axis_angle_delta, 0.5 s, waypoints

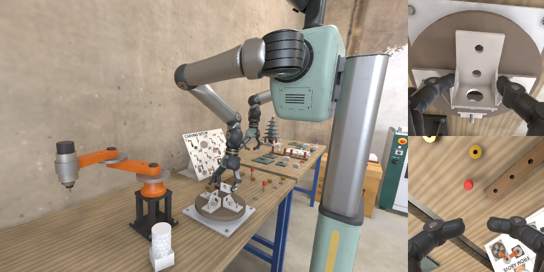R 393 -325 180, 0 0 -100, 63 78 0, 22, tips 0 -21 129, 23 101 130, 0 19 131, -23 102 129. L 305 90 105, 0 15 -99, -100 0 0, 41, tips 0 30 144, 23 -82 144, 0 -29 146, -23 -78 145. Base. Camera -128 801 496, 62 -76 -19, -77 -64 4

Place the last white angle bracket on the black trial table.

right position: 0.1 0.0 0.0; gripper: 2.3; thumb: 0.0 0.0 0.0; index: 0.0 0.2 -0.1; middle: 0.0 0.1 0.0; ring: 0.0 -0.1 0.0
left position: 0.2 0.0 -0.5; rotation: -0.98 -0.17 0.00 1.5; gripper: 2.6; thumb: 0.0 -2.6 -0.9; index: 0.0 0.0 0.0; middle: 0.0 3.8 -1.6; ring: 0.0 0.0 0.0
base: 0.0 0.0 0.0
